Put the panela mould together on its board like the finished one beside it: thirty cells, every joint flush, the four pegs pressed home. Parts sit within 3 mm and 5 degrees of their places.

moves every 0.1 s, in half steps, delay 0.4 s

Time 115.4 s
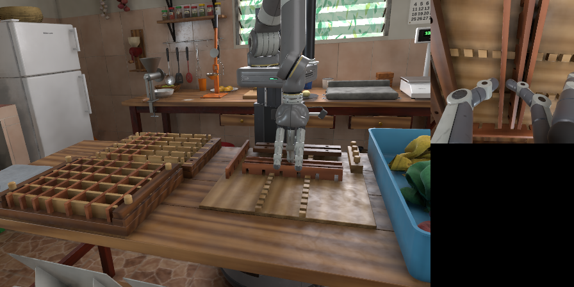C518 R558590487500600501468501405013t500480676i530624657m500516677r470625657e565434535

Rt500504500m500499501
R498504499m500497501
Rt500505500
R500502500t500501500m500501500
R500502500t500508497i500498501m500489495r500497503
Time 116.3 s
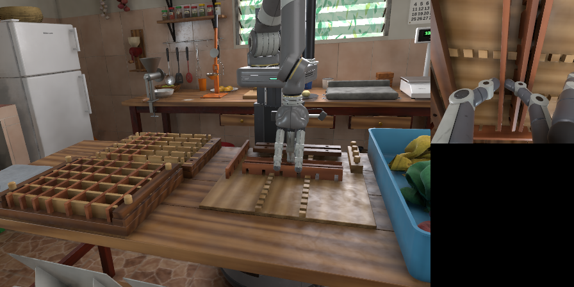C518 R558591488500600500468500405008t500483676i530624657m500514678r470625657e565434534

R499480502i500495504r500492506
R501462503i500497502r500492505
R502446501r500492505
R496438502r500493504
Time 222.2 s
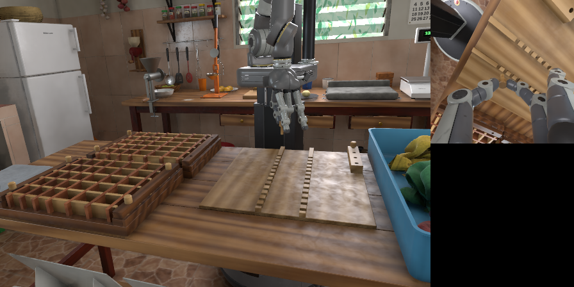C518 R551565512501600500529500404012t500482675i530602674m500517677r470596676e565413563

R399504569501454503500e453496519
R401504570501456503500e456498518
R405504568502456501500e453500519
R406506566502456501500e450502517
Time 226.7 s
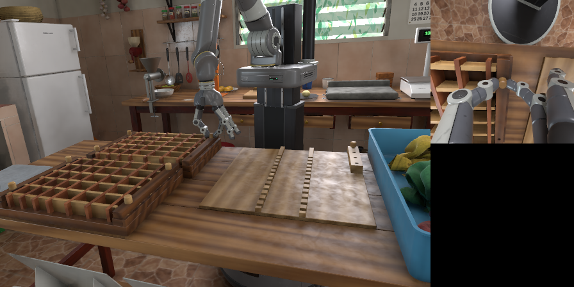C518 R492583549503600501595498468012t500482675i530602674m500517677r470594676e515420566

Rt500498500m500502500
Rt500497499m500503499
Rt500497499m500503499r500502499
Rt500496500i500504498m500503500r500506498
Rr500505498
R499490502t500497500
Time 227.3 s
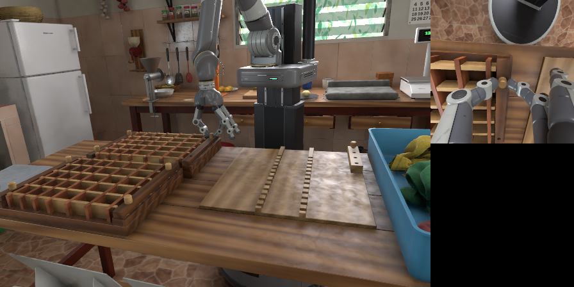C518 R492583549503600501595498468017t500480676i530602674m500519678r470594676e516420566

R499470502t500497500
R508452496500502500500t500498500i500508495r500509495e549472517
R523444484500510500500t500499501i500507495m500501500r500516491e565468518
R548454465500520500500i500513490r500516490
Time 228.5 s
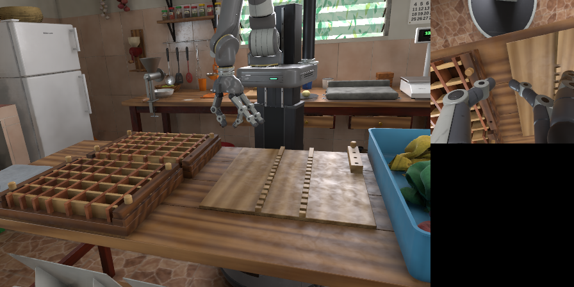C518 R513570534502600500581499441026t500474676i530620661m500523678r470623658e540412567

R607498450498544499500
R610498457498544499500
R616500465501548498500
R621500476501550498500
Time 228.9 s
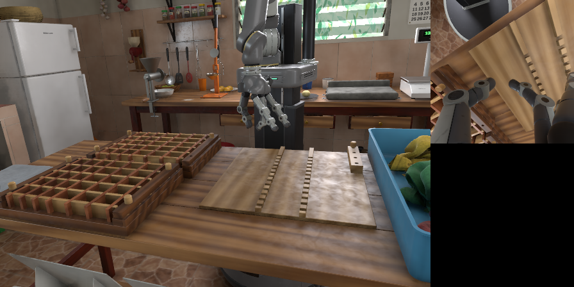C518 R534569520501600500558499419026t500474676i530624657m500524678r470624657e554413562

R622502484498550499500
R623502494498552499500e582516522
R623504504500552500500
R624504510500552500500
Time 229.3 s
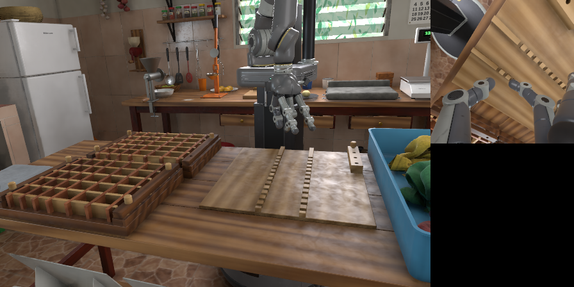C518 R559569510501600500526500403027t500473676i530624657m500524678r470625657e571415560

R624504514500552500500
R621506515498550499500
R607522513499544497500
R585538510501536498500
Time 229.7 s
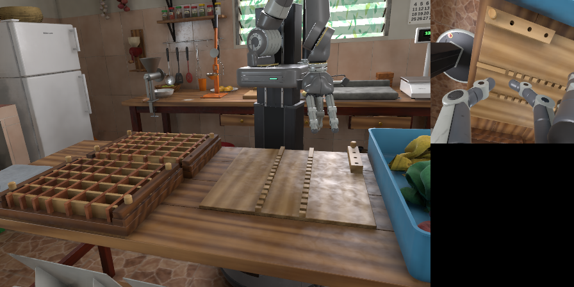C518 R586570509500600500487500401027t500473676i530624657m500524678r470625657e589419565

R550548505501520498500e533532484
R518546502498506499500e510522471
R498526499
hold
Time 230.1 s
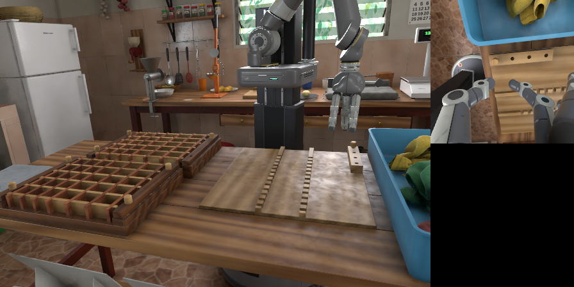C518 R612572512500600500451499413027t500473676i530624657m500524678r470625657e606425572

R499500502
hold
R498502499
R498512499
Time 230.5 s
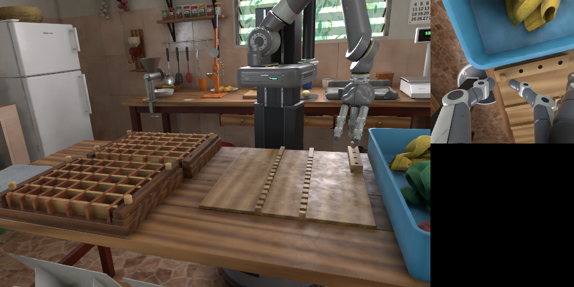C518 R619581513499600500443499418027t500473676i530624657m500524678r470625657e611431569

R499524502
R499530502
R500530500
R500518500
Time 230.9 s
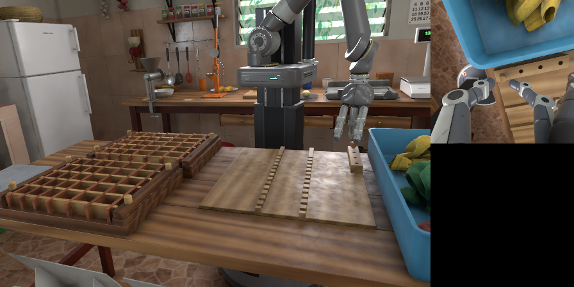C518 R619581513500600499443499418027t500473676i530624657m500524678r470625657e611430568

hold
hold
hold
hold
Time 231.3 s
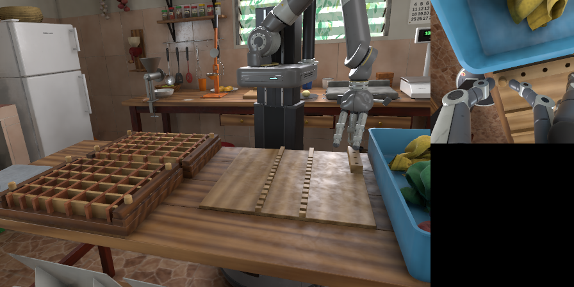C518 R619587513500600500443500418027t500473676i530624657m500524678r470625657e613434565

Rt500505500m500496500
hold
Rt500505500
Rt500505500m500496500
Rt500505500m500496500
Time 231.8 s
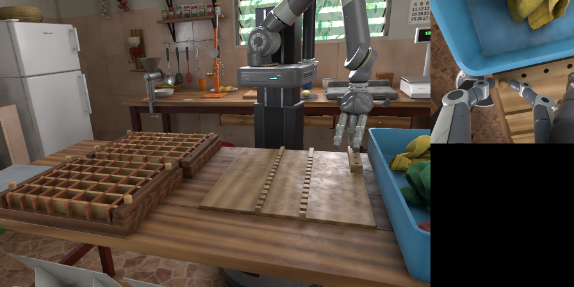C518 R619588513500600500443500418027t500473676i530624657m500524678r470625657e613434564

Rt500505500m500496500
Rt500504498i500499501m500493497r500499501
Rt500512494i500494505m500480491r500495504
R500492500t500520491i500493506m500468484r500493506
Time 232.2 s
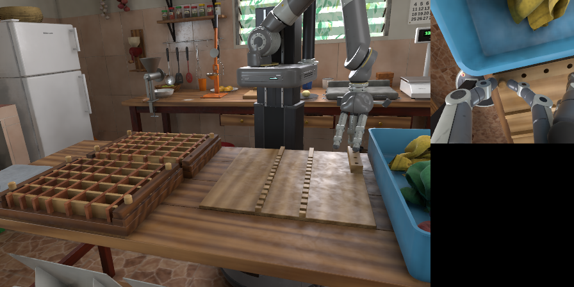C518 R619588513500600499443500418018t500479676i530624657m500519678r470625657e613434564

R500476500t500521490i500492506m500467483r500493506
R499464502t500521490i500492506m500467483r500492506
R499458502i500492506m500467483r500492506
R497448501i500492505r500492506
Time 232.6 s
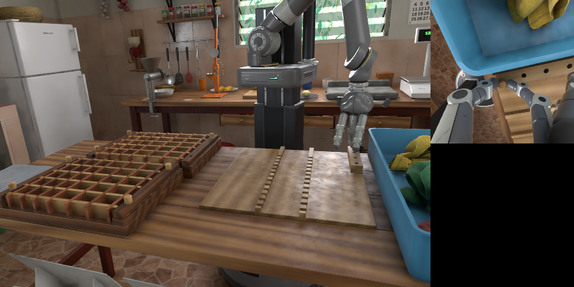C518 R619588513500600499443500418014t500481675i530623658m500518677r470623658e613434564

R497430501i500492505r500492505
R472430498502490501500i500492505r500493505e448456523
R432448492502474501500i500492505
R398470486502464501500i500492505r500496502
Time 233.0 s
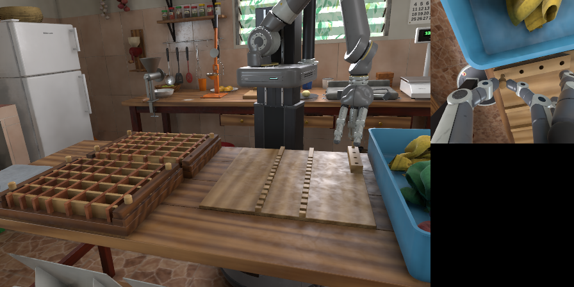C518 R619581513500600499443499418012t500482675i530613666m500517677r470614666e610430568

R385486487500458500500i500494503r500502499
R383494490500456500500r500502498
R380496488502456501500r500499500
R380496488502458501500i500497501r500498501
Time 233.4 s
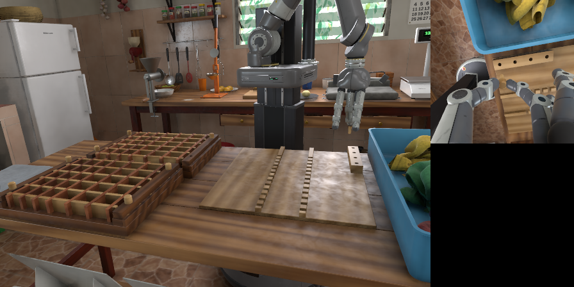C518 R612567512500600499451499413012t500482675i530603672m500517677r470606671e600421573

R380498488502458501500r500495503
R381498489501456503500
R381498489499456502500
R381498489500456500500
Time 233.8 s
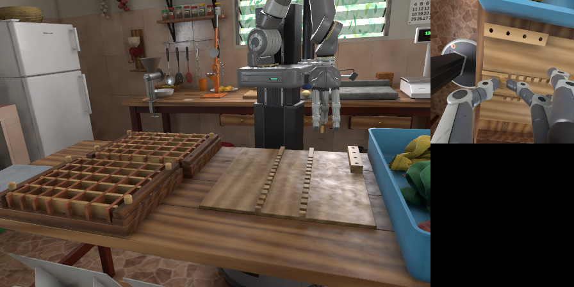C518 R586565509500600500482500402012t500482675i530597675m500517677r470605672e584416567

R380498488502456501500e445502477
R380500488499458502500e447506478
R381502489499458502500
R381502489499456502500
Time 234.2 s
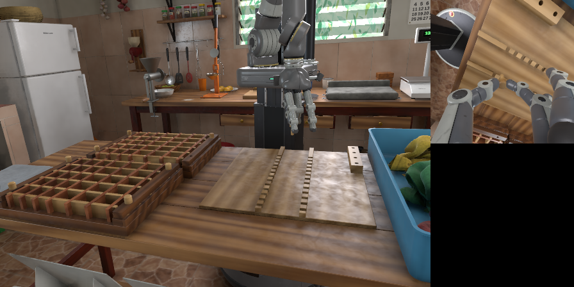C518 R560565507500600500515500401012t500482675i530595676m500517677r470601674e569414562

R380502488501456503500
R383502487501456503500
R383502487499456502500
R380504488500458500500
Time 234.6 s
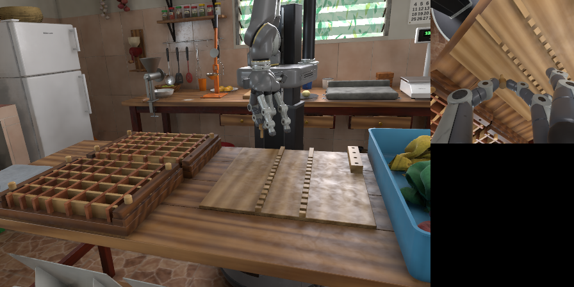C518 R533565504500600500547500412012t500482675i530595676m500517677r470600674e556415557

R380504488500458500500
R384508488499458502500e433528485
R390512490499458502500e434532486
R412522493499468502500e443534485
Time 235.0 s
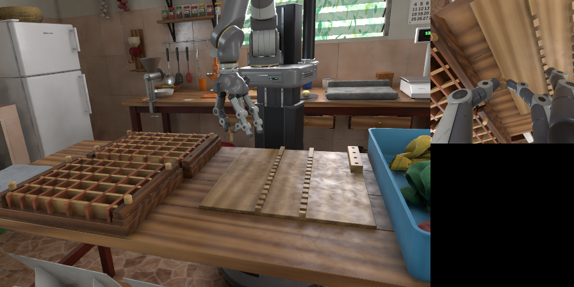C518 R507565501500600500574500433012t500482675i530595676m500517677r470600674e541419553

R452536496499484502500e461530483
R482532498499494502500e480522486
R498516499e495510494
Re501500498
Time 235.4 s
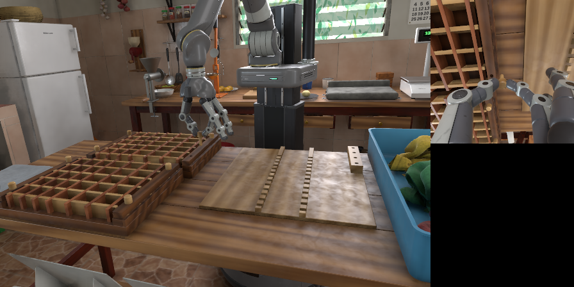C518 R481567498500600500592500460012t500482675i530595676m500517677r470600674e525426550

hold
hold
R500506500501498496500
R500512500500498493500
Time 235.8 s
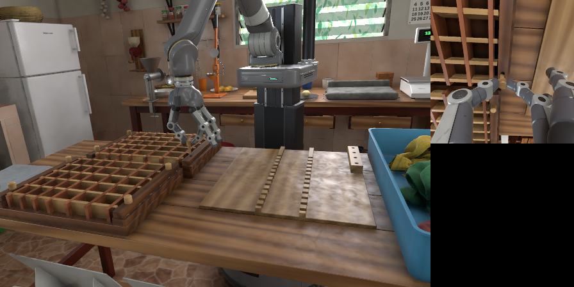C518 R474573498500600500595500468012t500482675i530595676m500517677r470600674e519431547

R499514502499498494500
R502512501
R502510501
R500508500
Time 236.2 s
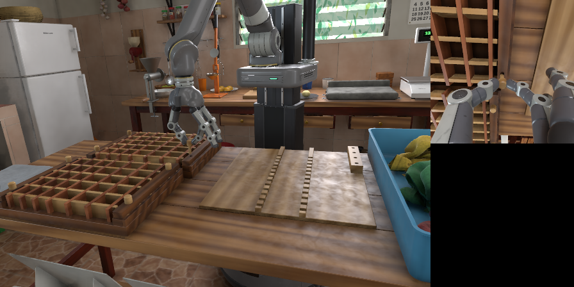C518 R475573498501600500595499468012t500482675i530595676m500517677r470600674e518431547

R500506500
hold
hold
hold
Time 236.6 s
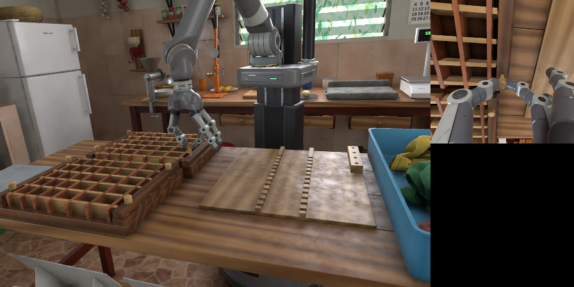C518 R475576498503600500595497469012t500482675i530595676m500517677r470600674e516432546

R499504502
R499510502
R500514500501500498500
R500514500
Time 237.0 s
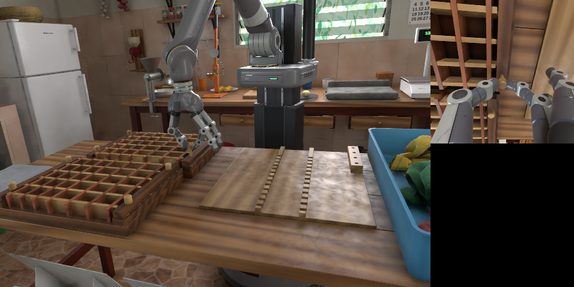C518 R475577498503600500595497469012t500482675i530595676m500517677r470600674e515433546

R500518500
R500520500
R500522500
R500526500
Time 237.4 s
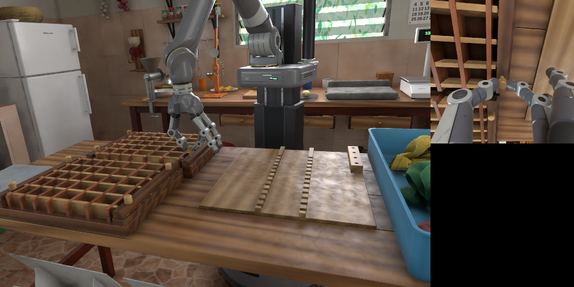C518 R475579498504600500595496469012t500482675i530595676m500517677r470600674e515434545

R501526498
R501522498
hold
hold
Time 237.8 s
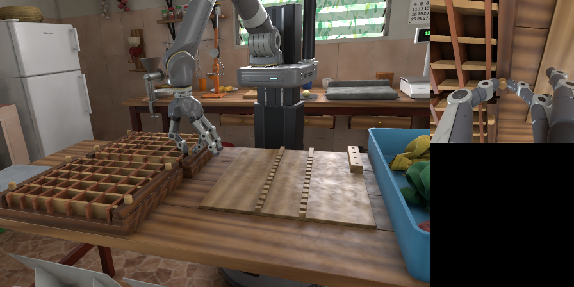C518 R475582498504600500595496469012t500483674i530595676m500517677r470600674e513436544

R501506498
R501496498
hold
R500498500
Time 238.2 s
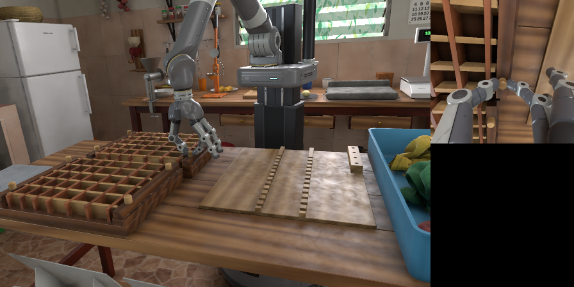C518 R475583498504600500595496469012t500483674i530595676m500517677r470600674e513437543

hold
hold
Rt500511496m500482493
Rt500500499m500499500
Rt500499500m500501500
